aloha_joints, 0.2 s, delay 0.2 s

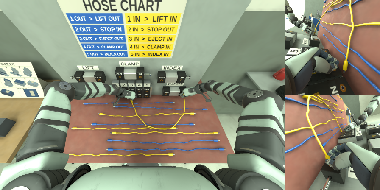R joints 95 42 30 59 -9 -48 -130, 578 -317 902, 34 3 -94, -7 100 0, 6, tips 15 31 104, 23 50 105, 6 49 105, -9 36 47. L joints 92 22 41 73 0 -17 -120, 576 83 869, 36 -1 -93, 4 100 0, 0, tips 13 -35 103, 21 -41 105, 4 -41 105, -8 -35 51. Torso joints 823. Base. Head 0 54. Camera 124 0 1546, 58 0 -81, 0 -100 0
[1.598, 0.382, 0.711, 1.279, -0.006, -0.294, -2.102, 0.00, 0.013, -0.035, 0.103, 0.021, -0.041, 0.105, 0.004, -0.041, 0.105, -0.008, -0.035, 0.051, 1.655, 0.724, 0.530, 1.026, -0.165, -0.833, -2.268, 0.07, 0.015, 0.031, 0.104, 0.023, 0.050, 0.105, 0.006, 0.049, 0.105, -0.009, 0.036, 0.047, 0.823, 0.000, 0.000, 0.000, 0.002, 0.947]

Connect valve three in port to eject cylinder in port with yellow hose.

[1.592, 0.376, 0.712, 1.263, -0.005, -0.303, -2.099, 0.00, 0.013, -0.038, 0.103, 0.020, -0.040, 0.105, 0.004, -0.040, 0.105, -0.008, -0.035, 0.051, 1.616, 0.693, 0.556, 0.939, -0.169, -0.870, -2.254, 0.00, 0.018, 0.065, 0.084, 0.016, 0.031, 0.097, 0.004, 0.031, 0.095, -0.009, 0.036, 0.047, 0.823, 0.000, 0.000, 0.000, 0.002, 0.947]
